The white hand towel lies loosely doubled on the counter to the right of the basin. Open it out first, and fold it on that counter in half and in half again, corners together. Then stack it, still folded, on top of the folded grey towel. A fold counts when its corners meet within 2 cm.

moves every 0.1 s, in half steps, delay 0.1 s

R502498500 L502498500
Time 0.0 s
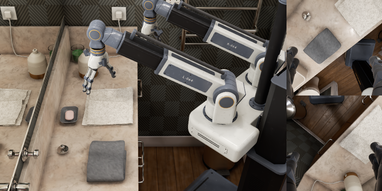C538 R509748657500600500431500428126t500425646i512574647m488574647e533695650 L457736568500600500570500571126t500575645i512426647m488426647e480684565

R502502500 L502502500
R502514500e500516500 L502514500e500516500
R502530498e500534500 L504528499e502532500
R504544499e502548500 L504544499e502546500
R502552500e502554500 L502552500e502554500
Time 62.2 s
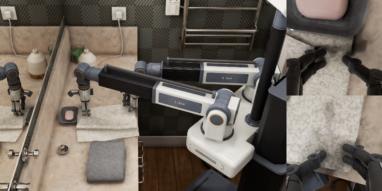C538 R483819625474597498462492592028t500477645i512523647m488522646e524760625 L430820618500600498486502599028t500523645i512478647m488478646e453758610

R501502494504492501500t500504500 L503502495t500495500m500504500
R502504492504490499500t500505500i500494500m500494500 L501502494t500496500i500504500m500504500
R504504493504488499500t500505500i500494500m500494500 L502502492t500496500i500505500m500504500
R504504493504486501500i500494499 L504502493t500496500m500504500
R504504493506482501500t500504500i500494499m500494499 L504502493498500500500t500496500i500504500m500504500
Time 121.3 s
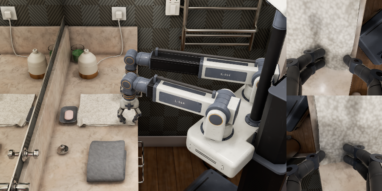C538 R485819649498600500400498498031t500475645i512524647m488524647e511758644 L486820601498600500600502501032t500525645i512476646m488476646e509759590

hold
R500504500t500504500i500495500m500495500 L498502500t500495500i500504500m500504500
R496504499 L496502499
R494504501 L494504499i500504500m500504500
R494502501500500500500t500504500i500495500m500495500 L494504499t500495500i500504500m500504500
R496502499i500495500m500496500 L494502499500500502500t500496500i500504500m500504500
R496502499t500504500m500496500 L494502499t500496501i500504501
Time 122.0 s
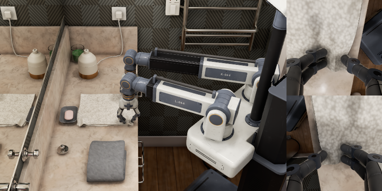C538 R484819649498600500400498498021t500480645i512518646m488518646e510758644 L484820601498600500600502501021t500519645i512481646m488481646e508759590

R494502501t500504500i500495500m500496500 L494502499t500496501i500503501m500503501
R494502501500500502500 L494502499t500496500i500504501m500503501
R494504501t500504501i500496501m500496501 L494504501500498502500t500495500i500505500m500503501
R496502501500500502500i500496501m500497501 L494504501t500494500i500505500m500504501
R494502501502500502500t500504500i500496500m500497500 L494504499499500504500i500505500m500504500
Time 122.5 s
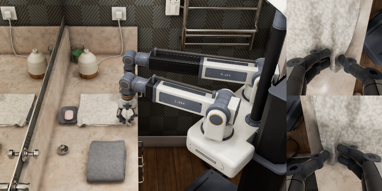C538 R483819649497600500400497499011t500484645i512512646m488513646e509758644 L483820601497600500600503502012t500515646i512486647m488486646e507758590

R496504501501500504500t500506500i500494500m500496500 L494504499t500500499i500505500m500505500
Ri500494499m500495500 Lt500501499i500505500m500505500
R500504500t500501500i500494500 Li500506500m500505500
Rt500500499i500493499m500495500 Li500506500m500505500
Ri500493499m500494500 Li500506500m500506500
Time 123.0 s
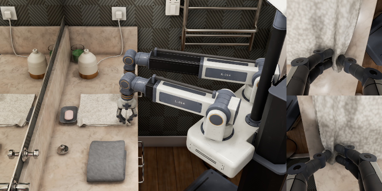C538 R482818649495600500400495499005t500486647i512508648m488508647e510758644 L482820601495600500600505502007t500515646i512492647m488491647e507758590

Ri500493499m500494500 Lt500499500i500504499m500506500
Ri500498499m500493499 L502506500500500500500m500502499
Rt500509497i500492497m500493497 Lt500486494i500512494m500511494
R502502500t500522490i500483491m500485491 L504502501t500474487i500521489m500519489
R500484500499500496500t500532482i500475485m500477485 L502482500500500498500t500467481i500527485m500525486
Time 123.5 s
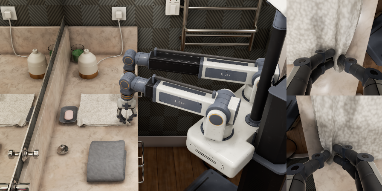C538 R481818649494600500400494499001t500485646i512504647m488504647e510758644 L481820601495600500600505502003t500515645i512495647m488494646e507758590

R500462502499500494500t500533480i500474484m500476485 L500456500501500496500
R498432502501500494500t500531481i500475485 L498426500501500494500
R496408501501500494500 L496404499500500492500
R494394499 L494390499
R488396499500500502500 L486392497
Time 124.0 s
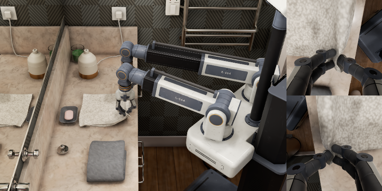C538 R480801649499600500400499499000t500488645i512503646m488503646e506743644 L480801601500600500600500502002t500514645i512496647m488495646e503743590

R465426499501500515500 L464426496
R441468500505500524500 L437468497
R429512499506500528500 L425510498
R431536498504500529500 L427534497
R447540499503500525500 L444538496
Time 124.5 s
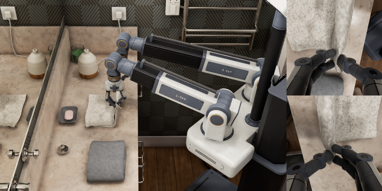C538 R466795649481598503402481498000t500488645i512503646m488503646e502739643 L465795600500600500600500502001t500514645i512496647m488495646e488738591

R464528498503500517500 L462528498
R482514498502500509500 L482514498
hold
hold
R504498501
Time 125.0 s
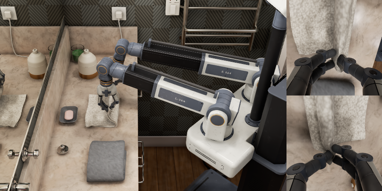C538 R460799649474596505404474498000t500488645i512503647m488503646e501743642 L460799600500600500600500502001t500514645i512496647m488495646e483741591

hold
R500500500502500502500 L500498498500500502500
R490506498500498508500 L493506496500500510500
R478516495499496516500 L483516494500498518500
R466526495497496522500 L475526491499498526500
R462532494499496524500 L470530489498498528500
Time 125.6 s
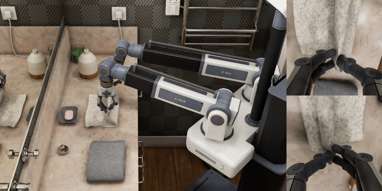C538 R457802648467594504406467497000t500488645i512503647m488503646e502748642 L457802600492600500600508503002t500514645i512495647m488495646e486745590

R464532495500496520500 L471534492499498524500
R470530496499498516500 L475534495500498518500
R476526497 L481530494499498512500
R484520497501500506500 L487522495498500508500
R492510498 L495512497499500504500
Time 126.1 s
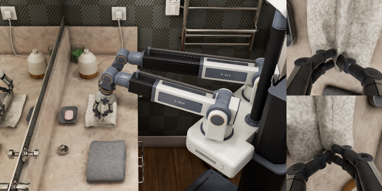C538 R448810647455589502411455495000t500488644i512503647m488503646e501757641 L450811598475597499597525504001t500513645i512495647m488495646e488753590

hold
hold
hold
R500498502 L494498499
R496498501 L490496500
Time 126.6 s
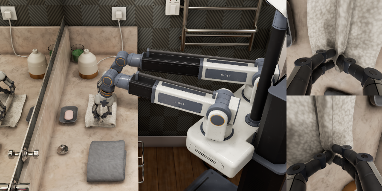C538 R447811647453588503412454495000t500488644i512503647m488503646e501758641 L449812598475597499597525504001t500513645i512495647m488495646e488754590

L492496498
R500496500
R502496500
hold
Rt500529483m500478487 Lt500471482i500525485m500523487
Rt500520489i500486491m500487492 Lt500479489i500515491m500513492
Rt500501498i500506498m500507499 Lt500498497i500495497m500495498
Rt500487501i500520500m500520501 Lt500511501i500482500m500482501
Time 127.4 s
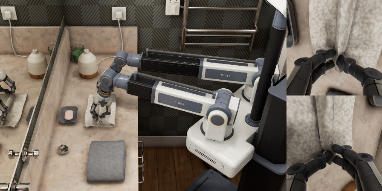C538 R446811647453588503412454495000t500488644i512504647m488504646e500758641 L447812598475597499597526504002t500513645i512495647m488494646e486754590

Rt500484501i500521500m500522500 Lt500514501i500480500m500481501
Rt500483502i500520501m500519501 Lt500515502i500481501m500481501
Rt500493501i500509500m500509500 Lt500507501i500491500m500492500
Rt500499500i500502500m500502500 Lt500502500i500498500m500498500
Lt500499500m500502500
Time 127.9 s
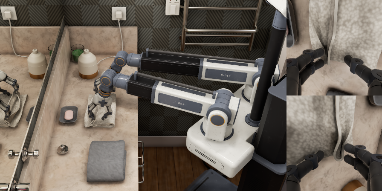C538 R446811647453588503412454495037t500472645i512527647m488526646e500758641 L447812598475597499597526504037t500527645i512473647m488473647e486754590

Rt500506498i500494499m500495499 Li500502500
Rt500511497i500491498m500491498
Rt500512497i500490498m500490498
Rt500496502i500503501m500502501
hold
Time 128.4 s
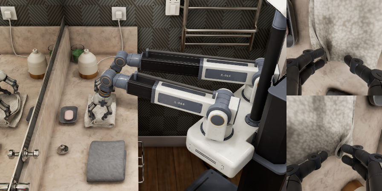C538 R446811647453588503412454495017t500483643i512518645m488518645e500758641 L447812598475597499597526504035t500527645i512475646m488475647e486753590

hold
hold
Rt500499500
Rm500501500
R492486498501500506500 L492488500
R478474499501500515500 L478472499
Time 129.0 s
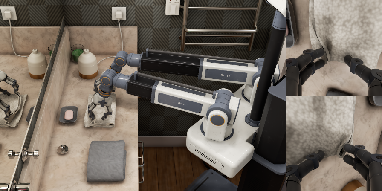C538 R446811647453588503412453495033t500474646i512525647m488525647e500758641 L447812598475597499597525504035t500526645i512475646m488475647e486753590

R478456499501498516500 L476454499
R488440499502500511500 L486440499
R500436500501500504500 L500438500
R504446499 L506446499
R506466501 L506466501
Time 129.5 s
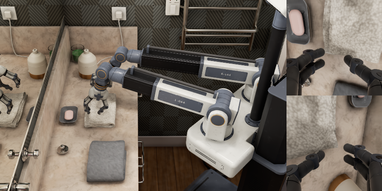C538 R442800647446584503416446494034t500474646i512525647m488525647e500751640 L443801598474597499597526504035t500526645i512475646m488475647e482744590

R504484501
hold
hold
R516490512499500496500 L506506501
R531482527498502489500 L510518502
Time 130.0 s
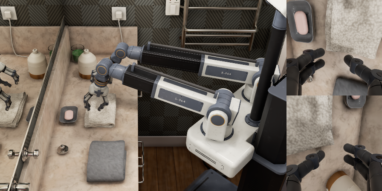C538 R442796647446584503416446494034t500474646i512525647m488525647e501747641 L444797598474597499597526504035t500526645i512475646m488475647e483742590

R550474543497502485500 L513530505
R560470554496502481500 L513538505
R563466558494502480500 L515542505
R560466554496502481500 L514540503
R556470546498502481500 L506538501
